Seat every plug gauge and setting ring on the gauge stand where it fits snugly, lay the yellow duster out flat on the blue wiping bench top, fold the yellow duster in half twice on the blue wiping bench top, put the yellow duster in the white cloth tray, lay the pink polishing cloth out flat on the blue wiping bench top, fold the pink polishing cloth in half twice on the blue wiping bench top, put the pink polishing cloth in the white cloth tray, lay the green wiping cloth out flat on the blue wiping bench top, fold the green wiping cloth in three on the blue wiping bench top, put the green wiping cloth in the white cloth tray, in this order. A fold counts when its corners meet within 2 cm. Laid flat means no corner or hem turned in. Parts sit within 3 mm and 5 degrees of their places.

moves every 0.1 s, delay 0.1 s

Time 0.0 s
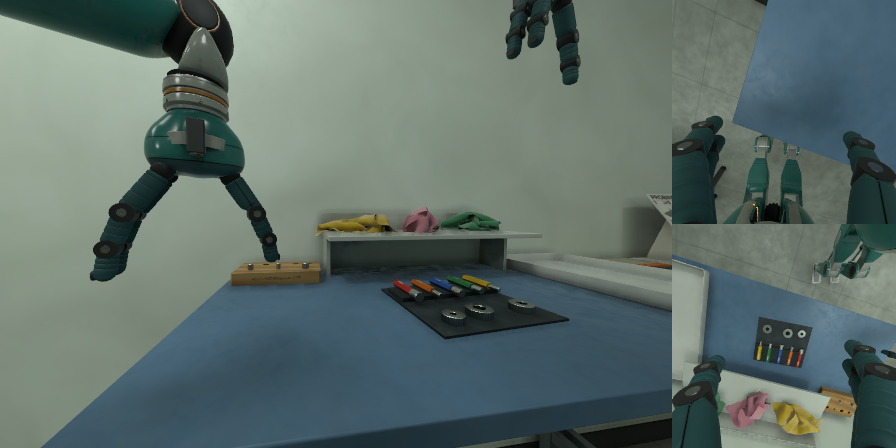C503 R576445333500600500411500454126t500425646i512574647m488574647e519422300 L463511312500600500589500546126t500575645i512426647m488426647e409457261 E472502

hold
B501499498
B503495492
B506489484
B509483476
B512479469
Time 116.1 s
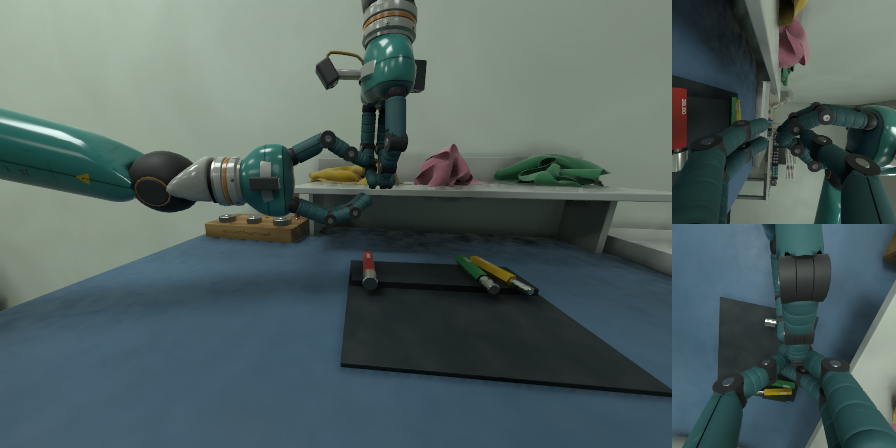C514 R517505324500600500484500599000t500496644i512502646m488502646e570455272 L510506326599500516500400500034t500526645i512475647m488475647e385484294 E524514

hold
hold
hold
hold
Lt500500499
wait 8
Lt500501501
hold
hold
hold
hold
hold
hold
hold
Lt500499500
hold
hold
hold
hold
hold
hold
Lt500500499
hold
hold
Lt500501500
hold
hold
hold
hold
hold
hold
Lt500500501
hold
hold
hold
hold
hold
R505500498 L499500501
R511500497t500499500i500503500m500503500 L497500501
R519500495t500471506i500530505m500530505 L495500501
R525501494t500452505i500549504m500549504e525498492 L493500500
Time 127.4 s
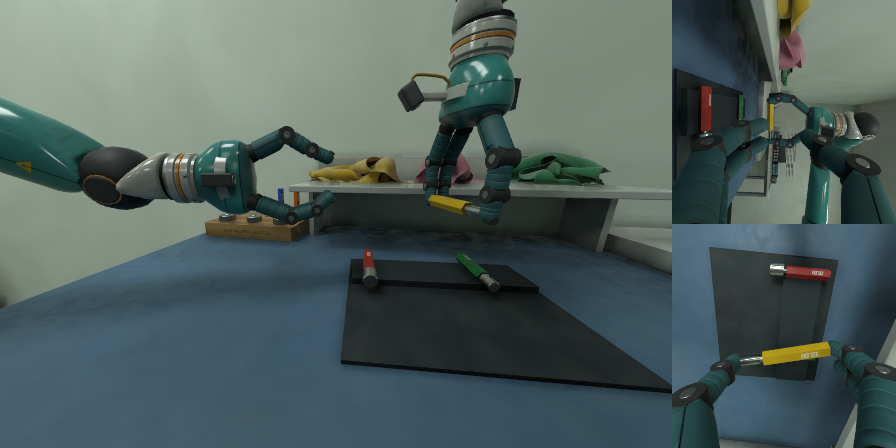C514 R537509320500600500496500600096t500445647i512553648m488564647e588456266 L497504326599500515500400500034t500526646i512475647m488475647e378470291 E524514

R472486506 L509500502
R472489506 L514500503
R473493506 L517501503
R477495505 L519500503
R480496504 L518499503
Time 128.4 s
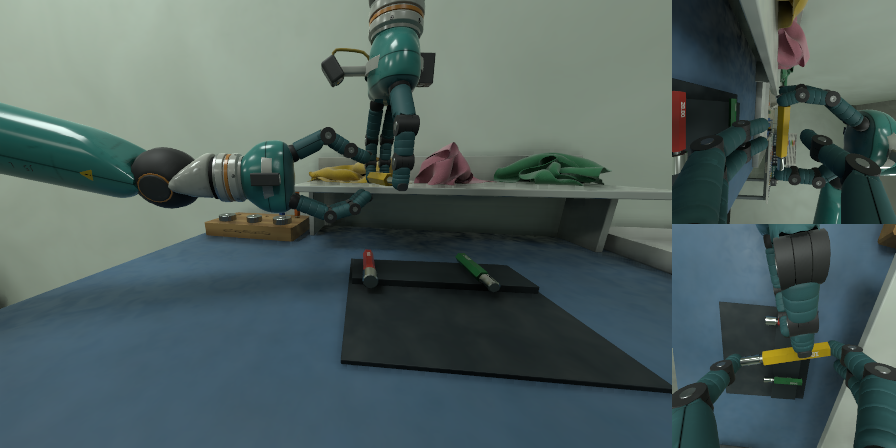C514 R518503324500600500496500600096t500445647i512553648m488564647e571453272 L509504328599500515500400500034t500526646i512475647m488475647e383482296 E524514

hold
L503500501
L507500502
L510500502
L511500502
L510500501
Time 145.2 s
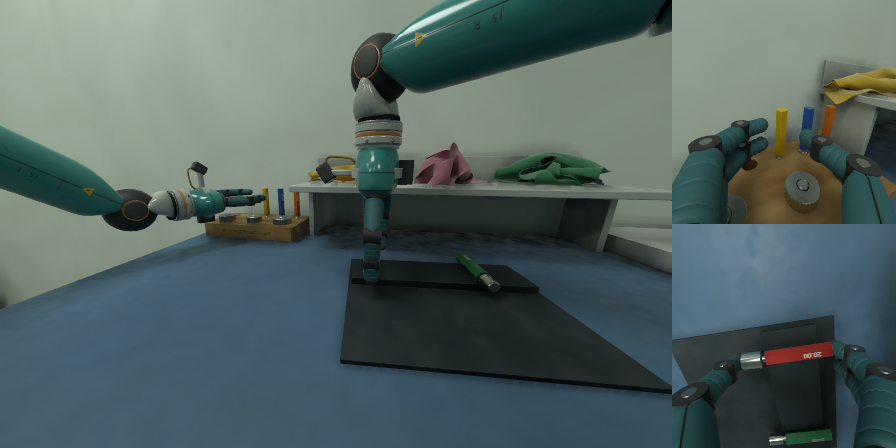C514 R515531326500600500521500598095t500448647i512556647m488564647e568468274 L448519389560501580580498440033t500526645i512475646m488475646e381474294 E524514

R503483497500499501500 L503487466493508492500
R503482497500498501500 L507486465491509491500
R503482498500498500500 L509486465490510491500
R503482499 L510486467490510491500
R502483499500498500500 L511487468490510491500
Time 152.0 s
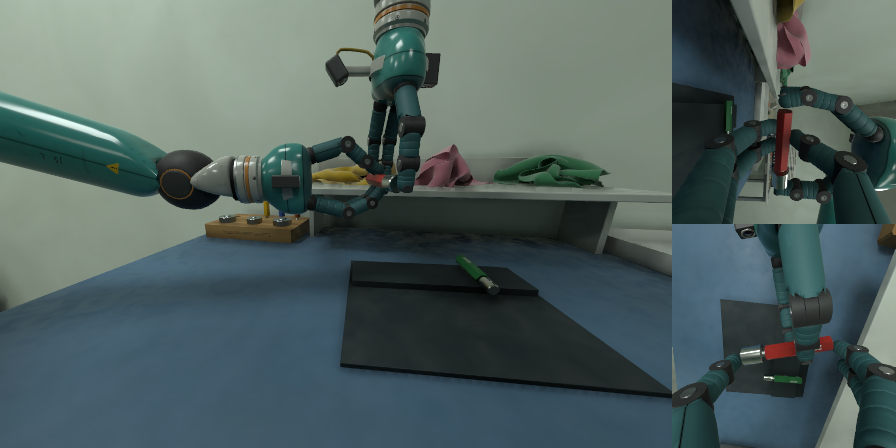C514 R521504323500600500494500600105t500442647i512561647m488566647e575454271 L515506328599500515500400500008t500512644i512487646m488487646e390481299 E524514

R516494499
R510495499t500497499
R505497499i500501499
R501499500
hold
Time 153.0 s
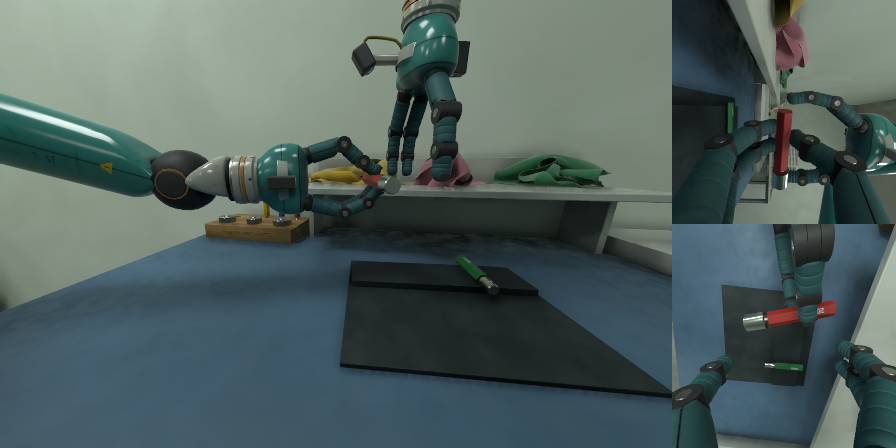C514 R528501322500600500494500600111t500436646i512564646m488564647e580453269 L512506328598500517501400495008t500512644i512487646m488487646e387479297 E524514

R505501497 L467496497514496503500
R506503497500501500500 L464496500516495504500
R509505497499502500500 L465497505515495505500
R510506498499503500500 L467499510515495505500
R512507499500504500500 L469500514515494505500
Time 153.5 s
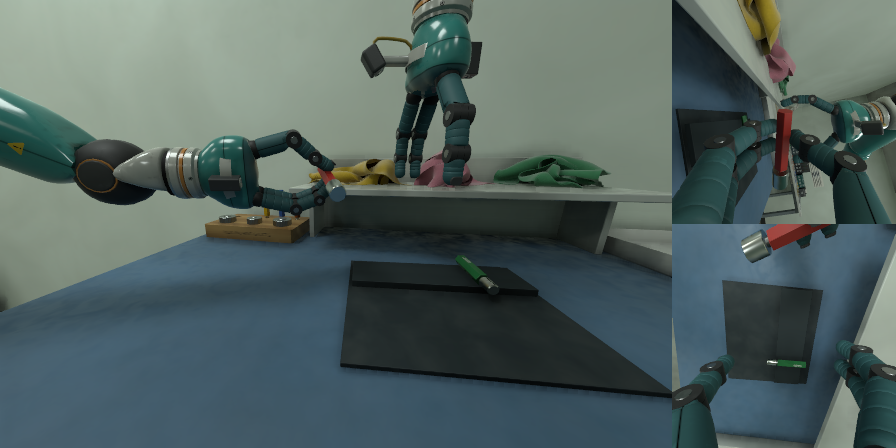C514 R531503321500600500496500600111t500436646i512564646m488564647e584454268 L494504328597502526510405470008t500512644i512487646m488487646e379463286 E524514

R513509498500504500500 L470501517514494506500
R513509498500504500500 L470500518514493507500t500478489i500520491
R512510498500504500500 L469500518514493507500
R512510498500504499500 L469500518514494506500
R512511497500504499500 L468500519514494506500
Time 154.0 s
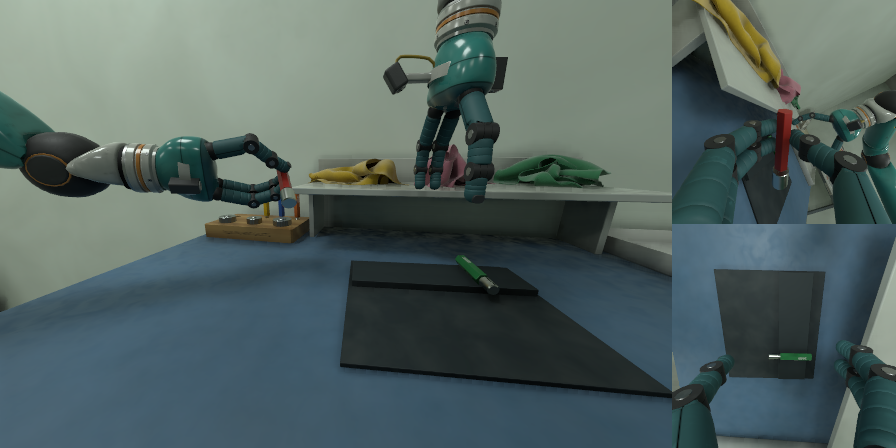C514 R538508320500600500504500600111t500436646i512564646m488564647e590457266 L477504337592505538526419448008t500512644i512487646m488487646e378452280 E524514

R512510498500504500500 L469500520514493506500
R513510499500504500500 L469502520514493507500
R513509499500504500500 L469502519514493507500
R511508498500504500500 L470502518514493506500
R511509497500504500500 L471502519514493506500
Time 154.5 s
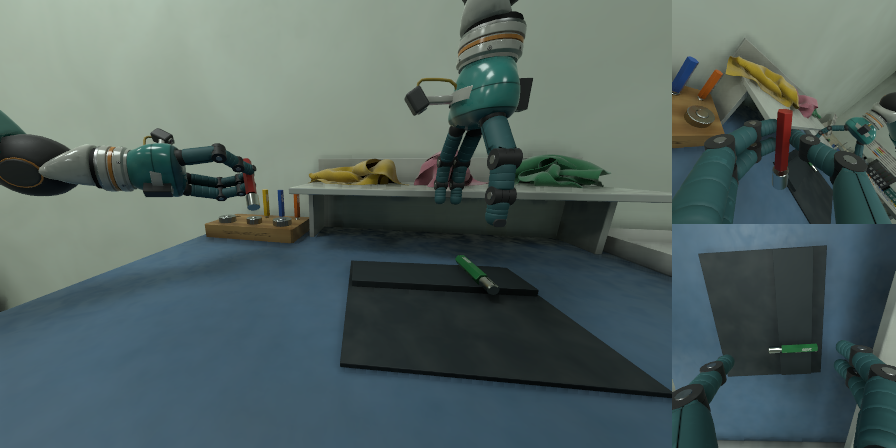C514 R545513319500600500511500599111t500436646i512564646m488564647e595460263 L460505348586505550542439433008t500512644i512487646m488487646e378448278 E524514

R511510498500504500500 L473501520514493507500
R510511499500504500500 L476501522513492507500
R510511499500503500500e507502496 L478502525512491508500
R508510499500502500500 L481504529511491508500
R506509499500502500500 L484504532511490508500
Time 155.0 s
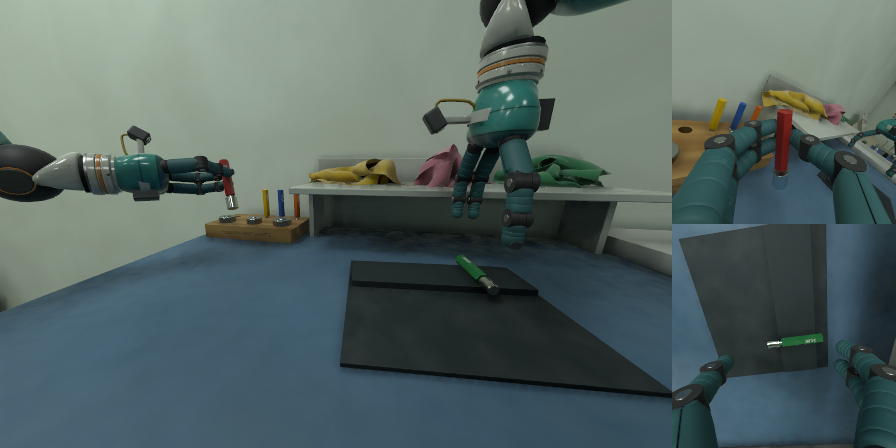C514 R550518318500600500518500598111t500436646i512564646m488564647e598461261 L448506358579503561557461428008t500513644i512487646m488487646e378449278 E524514

R504510500 L488505535510489508500
R503511501500501500500 L492505537509489508500
R502511501 L495504539508488508500
R501510501 L496505539507488507500
R501509502 L498506538507489507500e506523515
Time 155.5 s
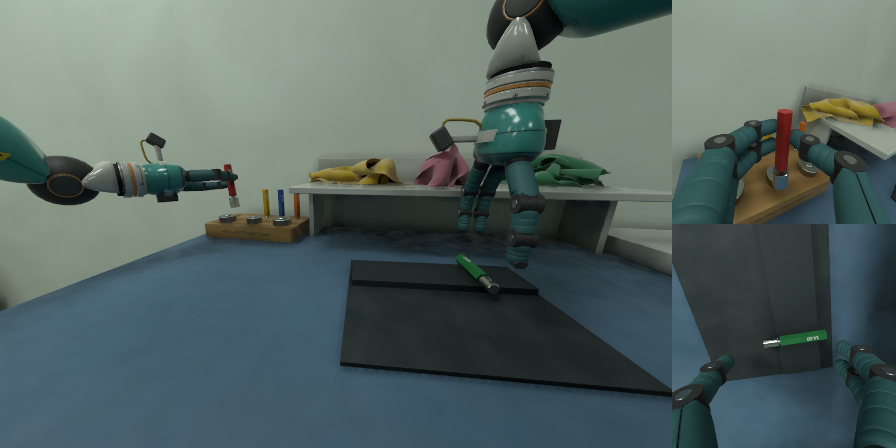C514 R552523318500600500520500598111t500436646i512564646m488564647e600464261 L441508378565502576575483436008t500513644i512487646m488487646e377459283 E524514

R501509503 L499508535506490507500
R501509504 L502509527504493505500
R500506504 L503509519502495503500
R500508503 L505511513500497502500
R501506504 L505510510500498502500
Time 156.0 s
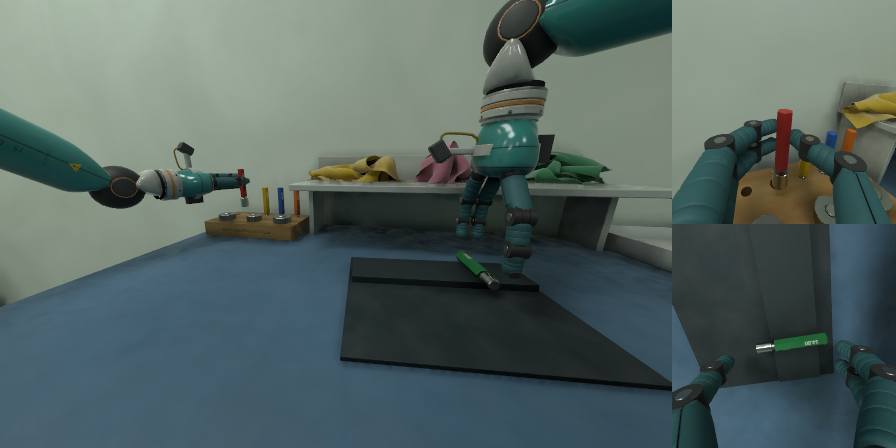C514 R551526321500600500521500598111t500436646i512564646m488564647e598465262 L440510396554500584584497446008t500513644i512487646m488487646e379469292 E524514

R502504504 L505508507
R501503503 L504507505
L502504503499500501500
hold
hold
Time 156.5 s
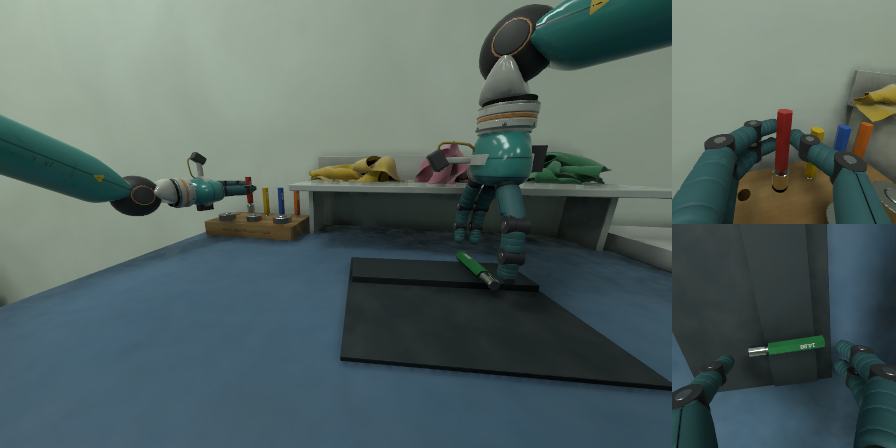C514 R552528322500600500521500598111t500436646i512564646m488564647e597466263 L442515400552502585585499448008t500513644i512487646m488487646e381474295 E524514

hold
L500500500
L501501500
L501502501
L502502501
L502502501
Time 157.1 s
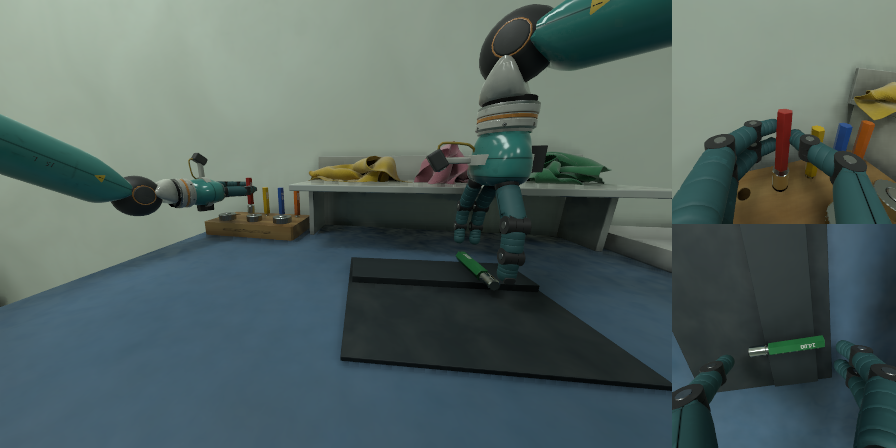C514 R552528322500600500521500598111t500436646i512564646m488564647e597466263 L443515400552503585585499448008t500513644i512487646m488487646e381474295 E524514

L501502501
L500502501
L500503500i500520490
L500503500
L500503500
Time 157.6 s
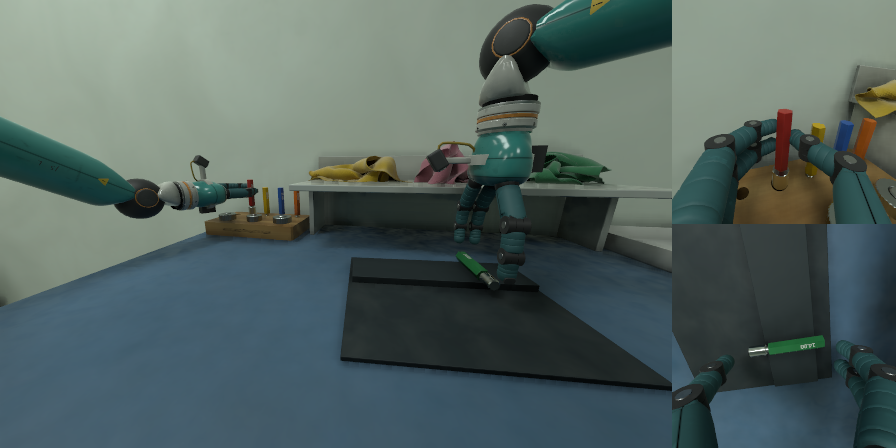C514 R552528322500600500521500598111t500436646i512564646m488564647e597466263 L443517401552502585585499448008t500513644i512487646m488487646e382475295 E524514

L500502500
L500502500
hold
hold
hold
R500502500 L500501500
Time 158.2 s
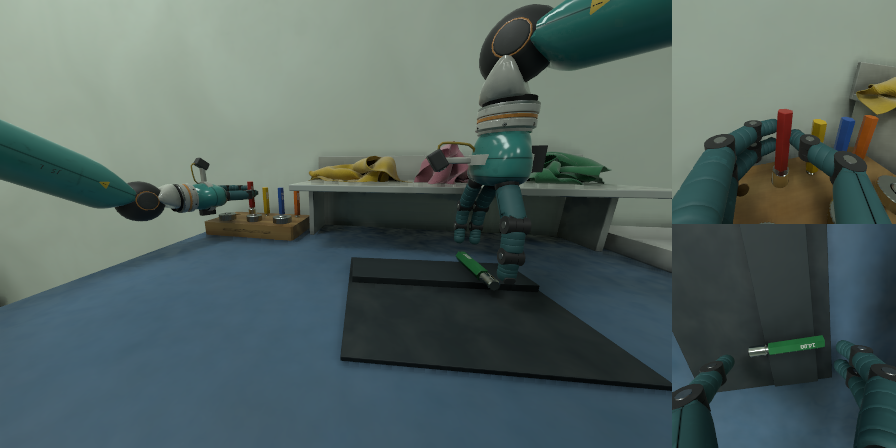C514 R552528322500600500521500598111t500436646i512564646m488564647e597466263 L443518401552503585585499448008t500513644i512487646m488487646e382476296 E524514

R500504501 L501503499
R500507501 L501505499
R500508501 L500507500
R500508501 L500507500
R500508500 L501506500
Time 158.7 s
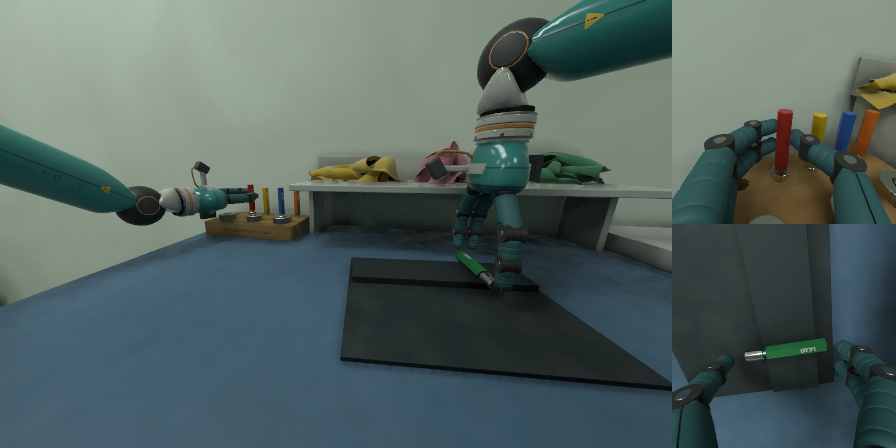C514 R552531323500600500521500598111t500436646i512564646m488564647e596467263 L443520401552503585585499448008t500513644i512487646m488487646e382477296 E524514

R501507500 L500504500
R501506501 L500503500
L500502500
hold
hold
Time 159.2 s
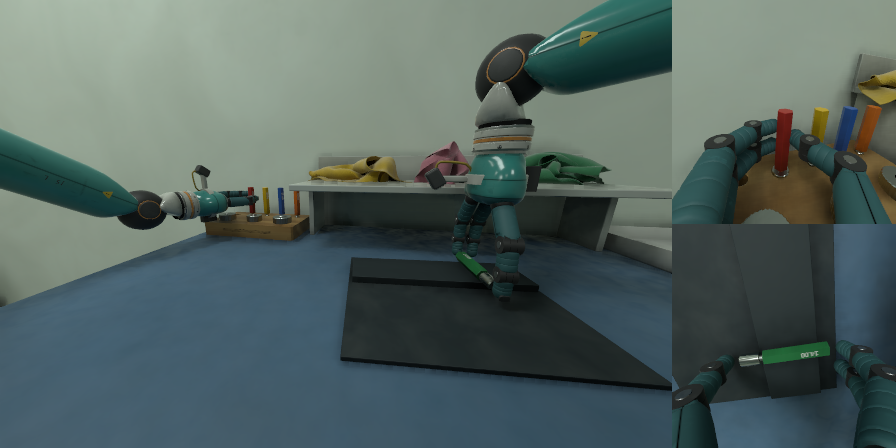C514 R552534323500600500521500598111t500436646i512564646m488564647e596469263 L443521401552502585585499448008t500513644i512487646m488487646e383479296 E524514

Lt500489495i500511495m500511496
L500501500t500499500i500501500m500501500
Lt500501500i500499500m500499500
Lt500502500i500497500m500497500
Lt500503500i500497500m500497500
L500500500t500508500i500493500m500492500
Lt500508500i500493500
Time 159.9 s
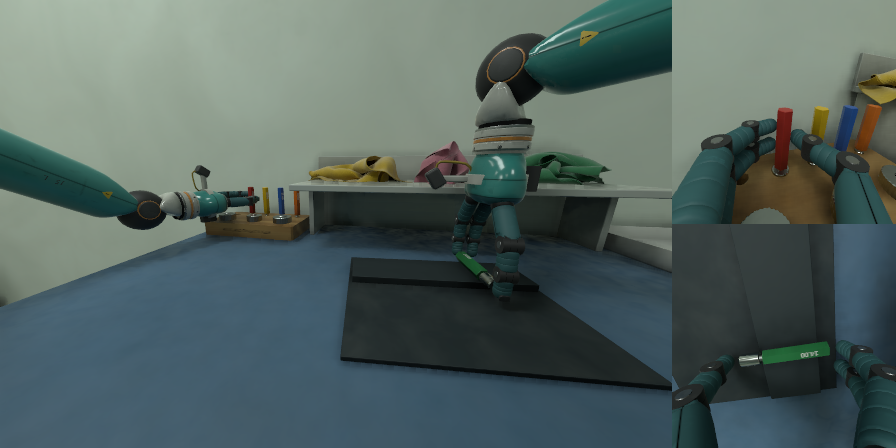C514 R552534323500600500521500598111t500436646i512564646m488564647e596469263 L443522401552503585585499448016t500516645i512484646m488483647e383479296 E524514

Lm500495500
hold
Lt500501501
Rt500503500i500494501
Rt500507502i500490502
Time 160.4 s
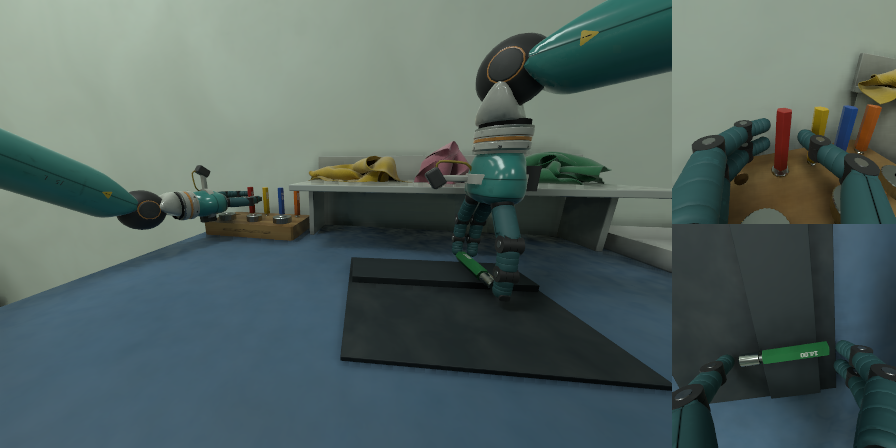C514 R552534323500600500521500598111t500436646i512564646m488564647e596469263 L443522401552503585585499448029t500524645i512477646m488477647e382479296 E524514

Rt500507502i500490502
Rt500506501i500491501
Ri500494500
Rt500502500i500495500
Rt500502500i500493500
Rt500503500i500492500
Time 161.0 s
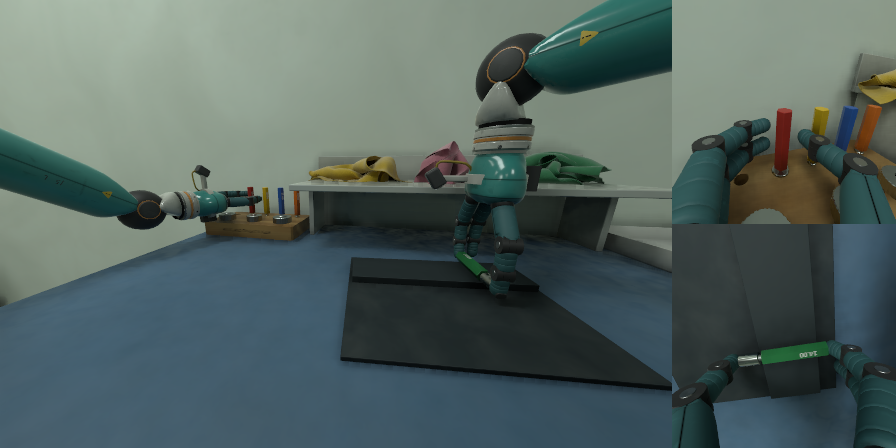C514 R552534323500600500521500598099t500443647i512553648m488564647e596469263 L443521401552503585585499448029t500524646i512477646m488477647e382479296 E524514

hold
Rt500504500
Rt500505500
hold
R500500500
L500500499t500502500i500498500m500498500
R500499500 L498499496
R500497500 L495498492
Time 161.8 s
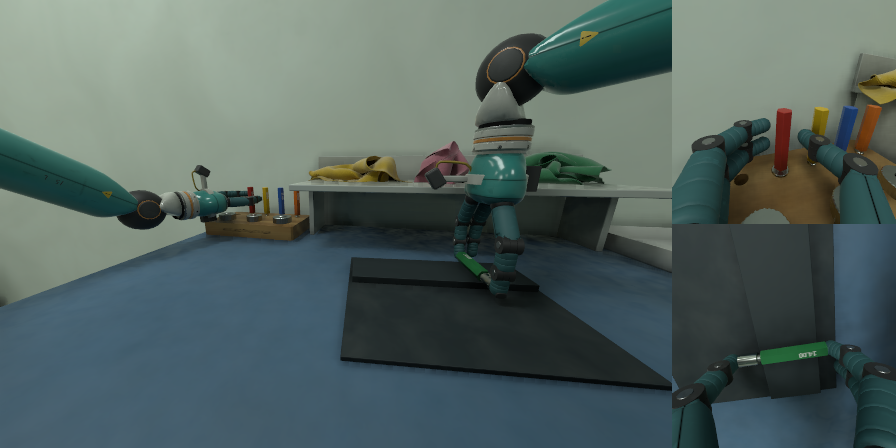C514 R552534323500600500521500598098t500443647i512551648m488564647e596469263 L443521400552503585585499448030t500524646i512477646m488477647e382479296 E524514

R500494500e499493499 L491496487
R500493499 L489494482500500499500
R500491499 L490492476499501498500
R499490497 L494493471497503497500
R499484497500499500500 L499488468496507494500
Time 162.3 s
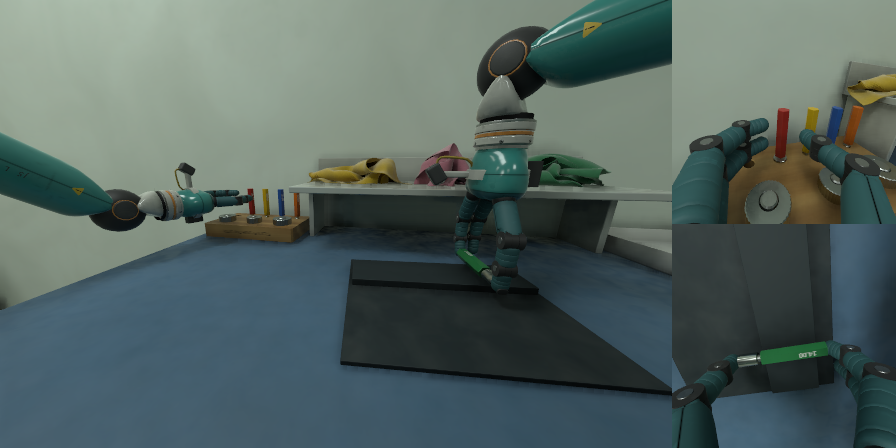C514 R553532322500600500520500598098t500443647i512551648m488564647e598468263 L439521389552503585585496448033t500526646i512475646m488475647e379471288 E524514

R499482495 L504486466494509492500
R500482494500499500500 L507485467492511491500
R500482495500498500500 L508484468492511490500
R499483495 L508485468491511490500
R497483496500498500500 L508487469491511490500
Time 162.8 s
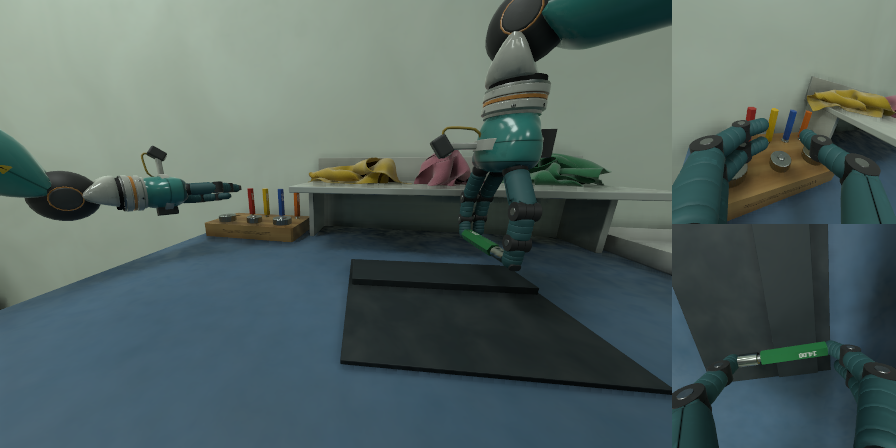C514 R551523320500600500519500598098t500443647i512551648m488564647e598463261 L441512374566503575574479436033t500526646i512475646m488475647e376458285 E524514

R494485497500498500500 L510489471490510490500
R492487499499498500500 L513491472489509491500
R490488500499497500500 L516491474489509491500
R489489501500497500500 L518493476488509492500
R487490502500497500500 L520494478487508492500
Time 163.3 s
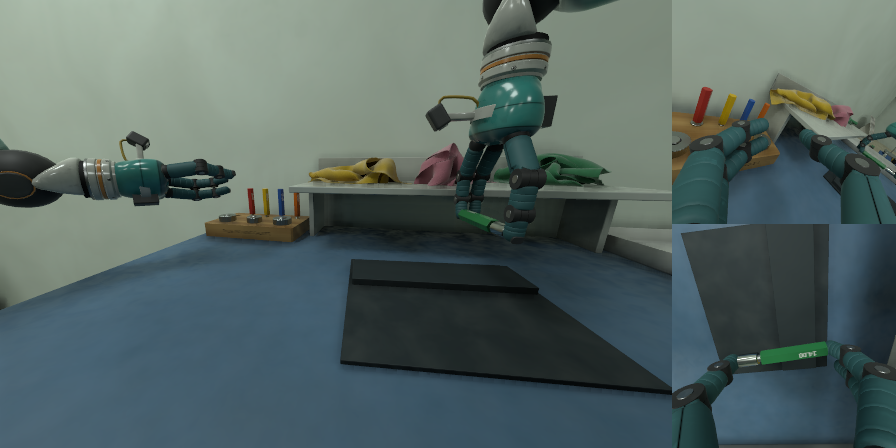C514 R548515319500600500515500599098t500443647i512551648m488564647e596459262 L447507358578504562556454431033t500526646i512475646m488475647e376448280 E524514

R486491502500498500500 L522494480487508492500
R485492502500498500500 L523497481487508493500
R483493502500497500500 L523499482486507493500
R483493503500497500500 L522500483486506493500
R483494503500497500500 L522500484486507494500
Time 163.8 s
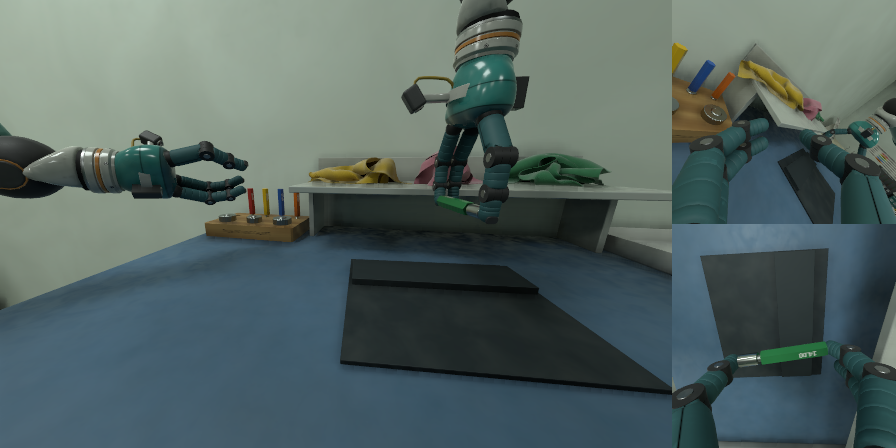C514 R540510320500600500510500600098t500443647i512551648m488564647e590457265 L459504347587506549539431439033t500526646i512475646m488475647e377445280 E524514

R483494503500497500500 L522499483486507494500
R483494503501497500500 L522499483486507494500
R483494504501497500500 L524498484486506493500
R483495504500497500500 L526498484485506493500
R482495504500497500500 L526499484485507494500
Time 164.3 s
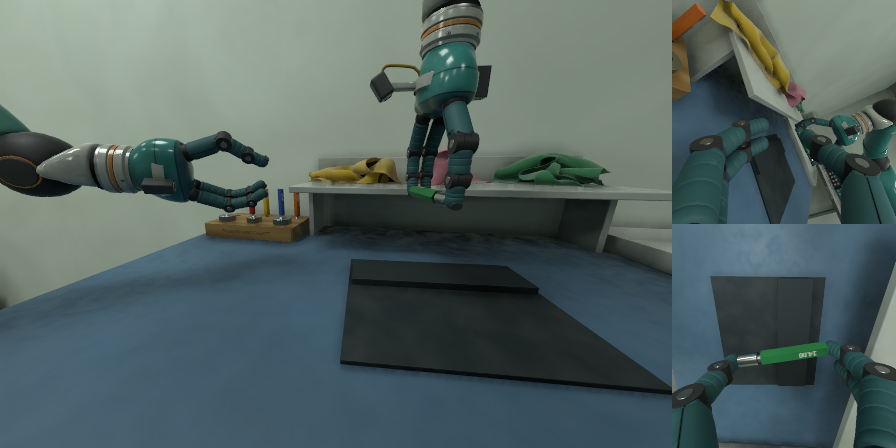C514 R531507322500600500504500600098t500443647i512551648m488564647e583455268 L472504338593506537523413456033t500526646i512475646m488475647e377449281 E524514

R482494505500497500500 L525500484486507494500
R482494504500497501500 L525501484486506494500
R483494503500497501500 L525501485486506494500
R485494502500497500500 L528501487486506494500
R488495502 L530502490487506495500e505526515
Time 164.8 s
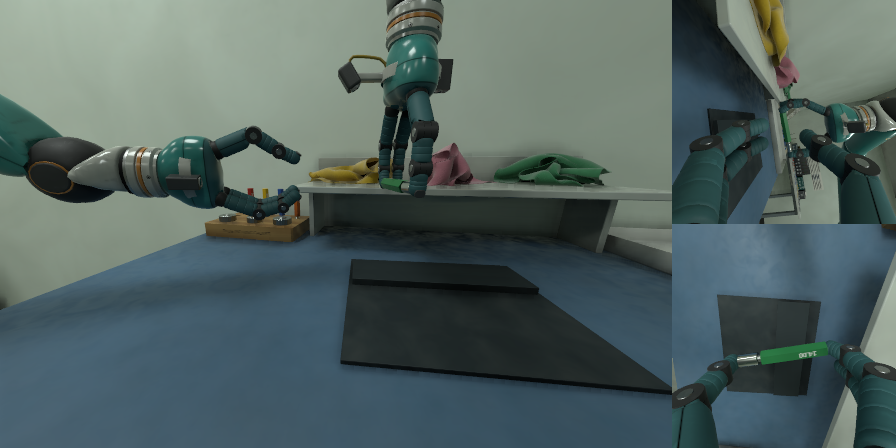C514 R522504324500600500498500600098t500443647i512551648m488564647e574454271 L486504329597503524508402480033t500526646i512475646m488475647e376458286 E524514

R492497502500498500500 L530502495490505496500
R496498502 L530501499493503498500
R498500501 L529501501494502499500
L527500503496502499500
L520501504498501500500
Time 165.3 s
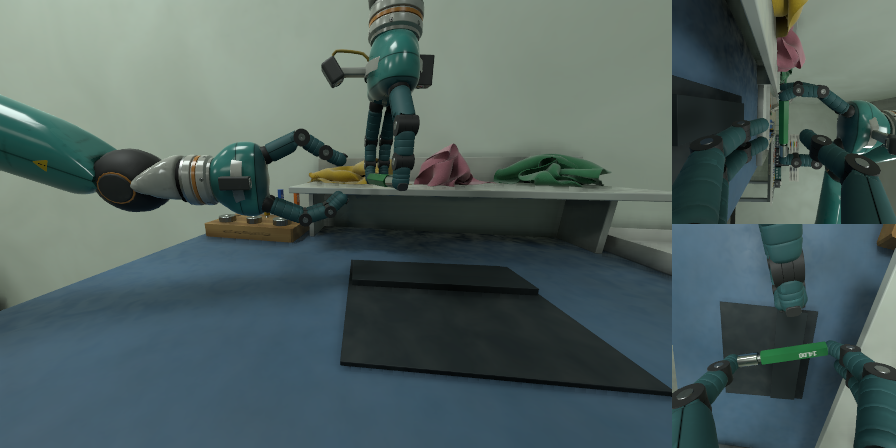C514 R519504324500600500495500600098t500443647i512551648m488564647e572454272 L503506325599500517500400497033t500526646i512475646m488475647e382474292 E524514

L513501503498501500500
L506500502
hold
L500500500
hold
hold
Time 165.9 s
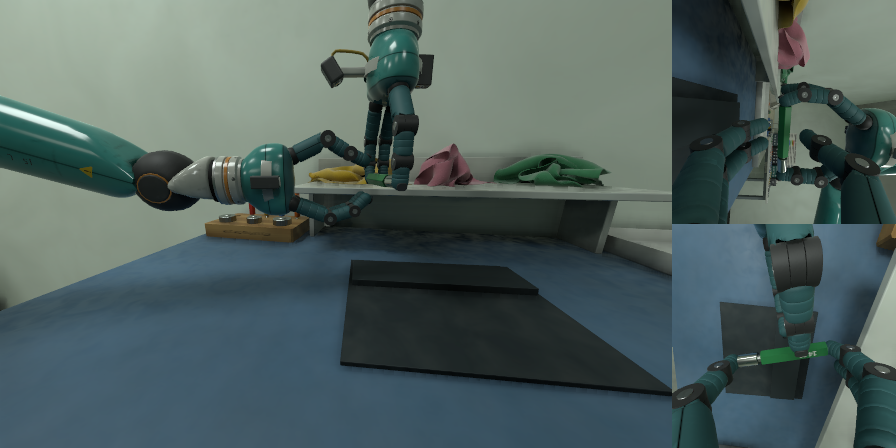C514 R519504324500600500495500600098t500443647i512551648m488564647e572454272 L510506327599500516500400500033t500526646i512475646m488475647e386479296 E524514

L503500500
L506500501
L509499501
L511499501
L510499501
L507499502
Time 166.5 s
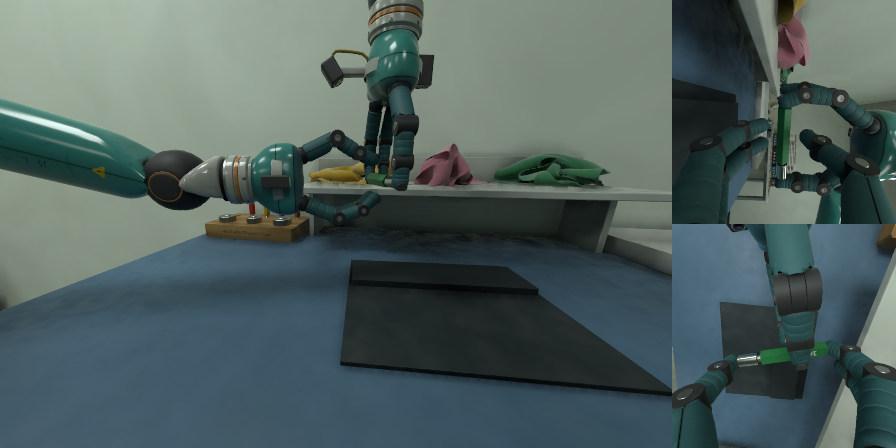C514 R519504324500600500495500600098t500443647i512551648m488564647e572454272 L513506327599500516500400500033t500526646i512475646m488475647e388482297 E524514

L503500501
hold
hold
L500500500
Lt500495500i500504500m500505500
Lt500494500m500506500
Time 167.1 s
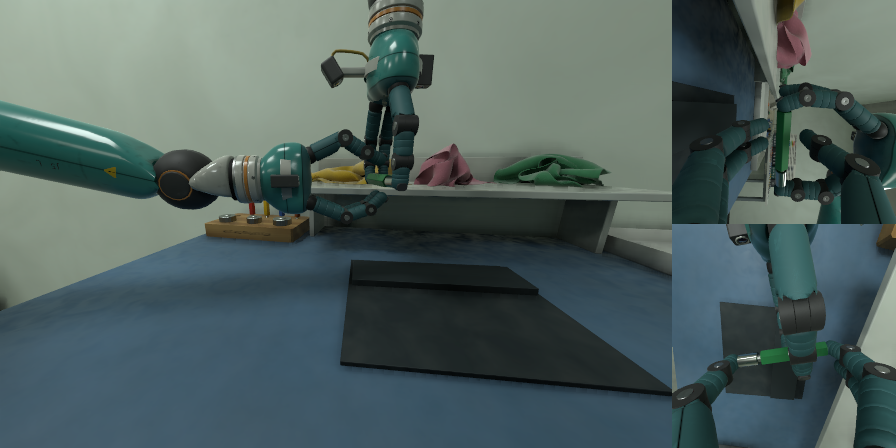C514 R519504324500600500495500600098t500443647i512551648m488564647e572454272 L515506328599500516500400500033t500526646i512475646m488475647e389484298 E524514

Lt500494500i500504500m500506500
Lt500494500i500505500m500506500
L500501499t500494500m500506500
Lt500494500i500504500m500506500
L500500500t500494499i500505500m500506499
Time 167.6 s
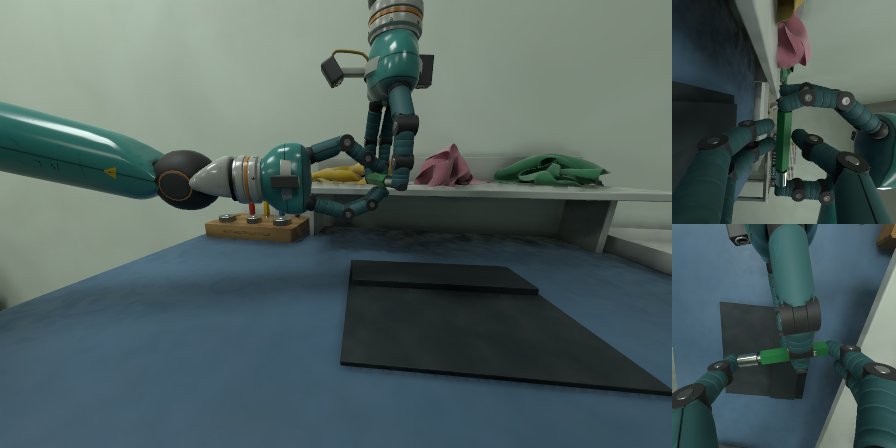C514 R519504324500600500495500600098t500443647i512551648m488564647e572454272 L515506327599500516500400500016t500516646i512482646m488484647e389484298 E524514

Lt500499499m500503499
Li500505500m500501499
Lt500498499i500501500m500502499
Lt500488496i500506498m500509497
Lt500478490i500513494m500516493
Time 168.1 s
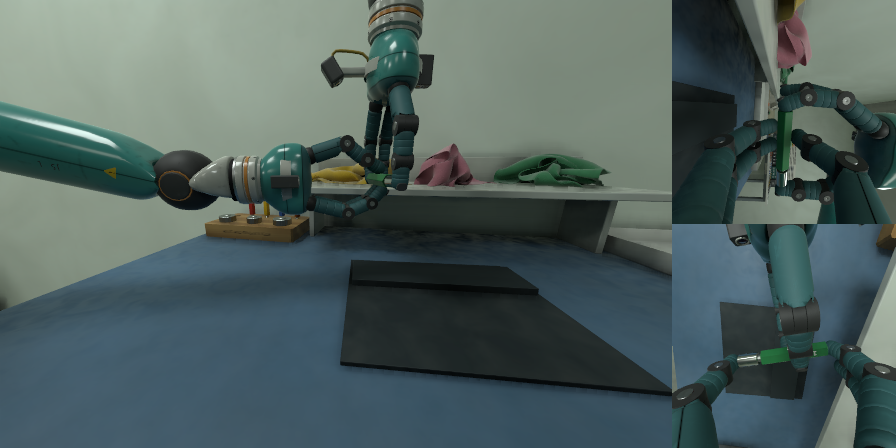C514 R519504324500600500495500600098t500443647i512552648m488564647e572454272 L515506327599500516500400500012t500515645i512486647m488486647e389484298 E524514

Lt500473486i500519491m500521490
Lt500475486m500521490
hold
hold
Lt500476487i500519491
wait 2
Rt500502500i500497500
Rt500499500i500500501
Rt500498500i500502500m500502500
Rt500497500i500503500m500503500
R504498499t500496500i500504500m500505500
R509497498t500496500i500504500m500502500
